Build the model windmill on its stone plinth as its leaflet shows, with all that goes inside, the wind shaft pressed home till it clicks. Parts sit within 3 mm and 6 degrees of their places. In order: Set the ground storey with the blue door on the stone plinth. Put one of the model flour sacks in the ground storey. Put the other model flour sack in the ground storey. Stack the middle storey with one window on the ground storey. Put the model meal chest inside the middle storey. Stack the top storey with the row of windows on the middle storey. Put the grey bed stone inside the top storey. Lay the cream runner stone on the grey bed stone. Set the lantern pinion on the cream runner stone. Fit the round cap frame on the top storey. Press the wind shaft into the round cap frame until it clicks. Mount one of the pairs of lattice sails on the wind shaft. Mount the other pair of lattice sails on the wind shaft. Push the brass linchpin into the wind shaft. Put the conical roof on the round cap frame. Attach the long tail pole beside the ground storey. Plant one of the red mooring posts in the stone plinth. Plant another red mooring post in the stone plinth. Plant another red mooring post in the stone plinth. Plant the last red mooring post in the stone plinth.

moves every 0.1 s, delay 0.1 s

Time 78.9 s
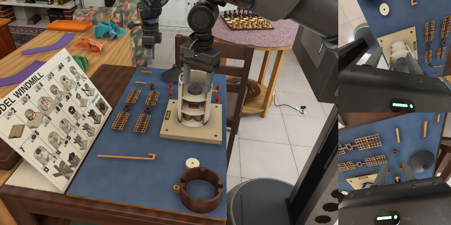C537 R481629508500600500514500599040e541541518 L521611417499600501422499563065e525519360

L498542446
L498551453
L498555461
L499556472499501500500e495539483
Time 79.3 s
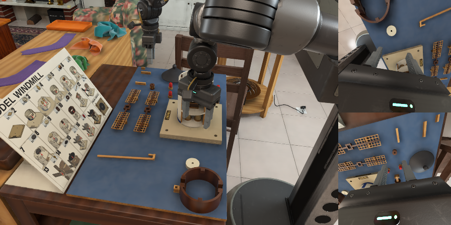C537 R481629508500600500514500599040e542541518 L520631398500600501423500564065e523533344

L499553482e495536491
L500544491e495531499
L500534496
L500521499
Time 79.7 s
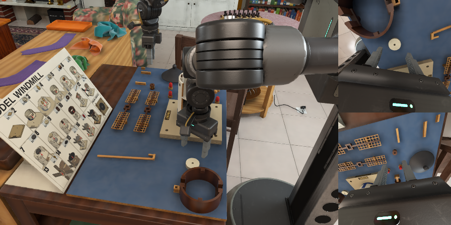C537 R481629508500600500514500599040e542541518 L519649393500600500423500564065e521546342

L500513500
hold
hold
hold
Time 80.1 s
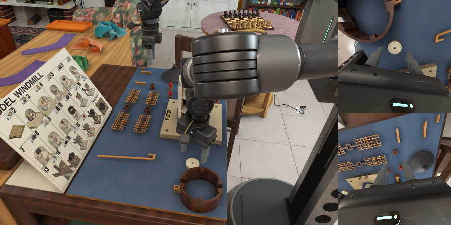C537 R481629508500600500514500599040e542541518 L519652393500600500423500564065e521548343

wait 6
L500501500500500500495
L500507499
L500514499
L500521499
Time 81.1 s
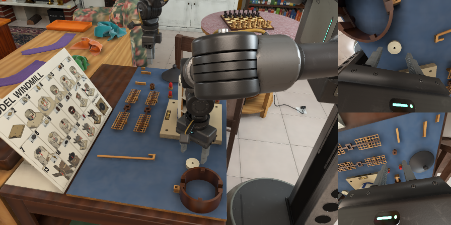C537 R481629508500600500514500599040e542541518 L519654392499600500423500564060e521550343

L500523500
L500519500
L500512500
L500505500
